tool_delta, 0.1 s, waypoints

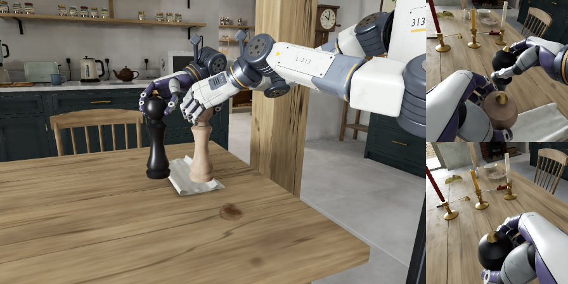R -148 125 757, -20 70 -68, -97 -3 25, 50, tips 16 16 124, 21 82 125, 4 80 125, -13 74 122, -28 76 109. L -29 127 747, -20 75 63, 95 -1 31, 50, tips 14 -14 124, 21 -80 125, 4 -78 125, -12 -71 121, -28 -73 109. Base. Camera 365, 0 27 96, 100 0 0

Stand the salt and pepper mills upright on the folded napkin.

R442508443500500501486t503530492i500481497m501489498r500500500l500500500 L531494527504500497485t503469493i500521496m501512497r500500500l500500500 B500500500
